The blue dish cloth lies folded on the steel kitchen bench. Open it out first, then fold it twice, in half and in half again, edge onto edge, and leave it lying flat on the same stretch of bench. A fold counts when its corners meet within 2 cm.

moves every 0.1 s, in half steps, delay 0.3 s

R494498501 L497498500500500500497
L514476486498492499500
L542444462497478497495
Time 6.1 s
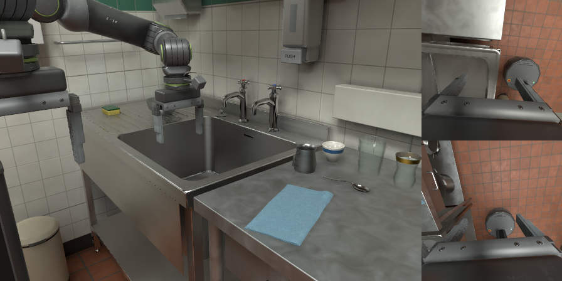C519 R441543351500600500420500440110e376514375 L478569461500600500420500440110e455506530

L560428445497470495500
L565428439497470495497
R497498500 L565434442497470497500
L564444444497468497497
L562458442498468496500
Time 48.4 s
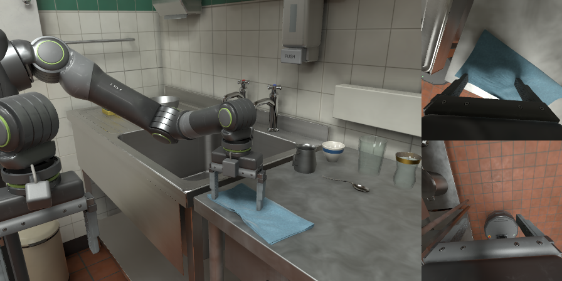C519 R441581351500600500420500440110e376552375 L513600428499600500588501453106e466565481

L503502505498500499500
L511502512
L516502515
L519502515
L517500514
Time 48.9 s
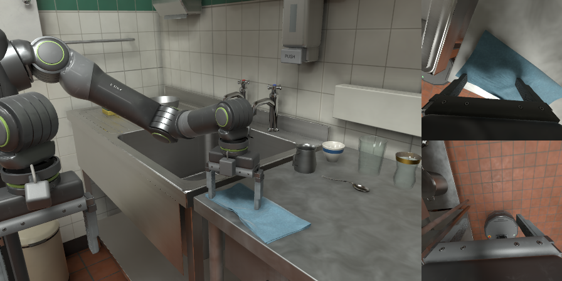C519 R441581351500600500420500440110e376552375 L512600429500600500588500453110e466565483

L510490510
L501478508500502497490
L494458521501516496490
L487446538502532494460
L485462550502540494460
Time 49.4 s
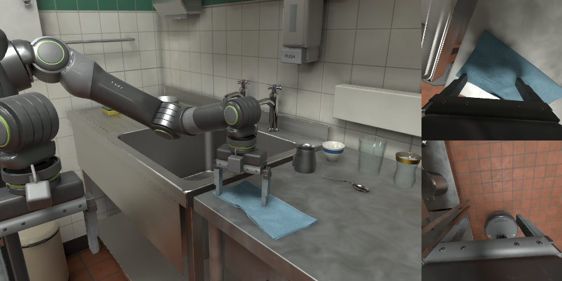C519 R441581351500600500420500440110e376552375 L516600432499600500588500453110e467563484

L486486555502544494460
L486500555501546493460
L487504551501544493460
L490502531501526496460
L494498511501508498462
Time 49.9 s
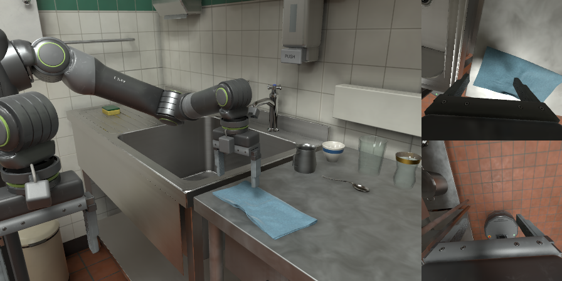C519 R441581351500600500420500440110e376552375 L514591443505600501571497430100e468555498

hold
hold
hold
hold
hold
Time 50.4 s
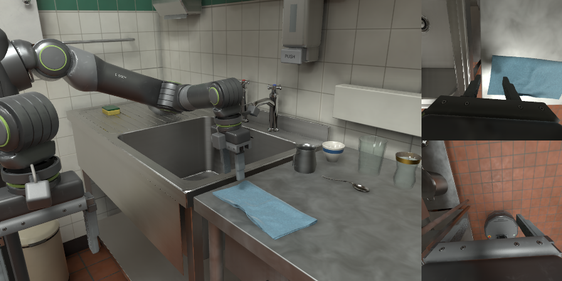C519 R441581351500600500420500440110e376552375 L513592450508600500554496416042e466551508

hold
L497520497500504500500
L495538496500506500500
L497534497
L497520500
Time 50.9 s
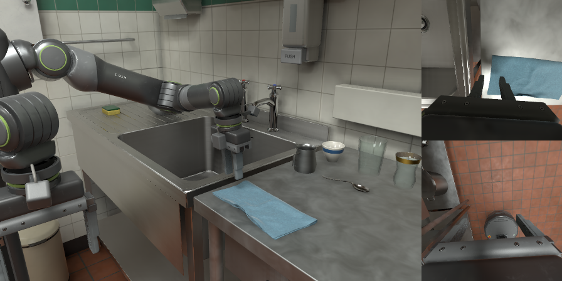C519 R441581351500600500420500440110e376552375 L513592450508600500555496416034e466551508

L497512500
L497508500500500500492
hold
L498500499498500499483
L501500496
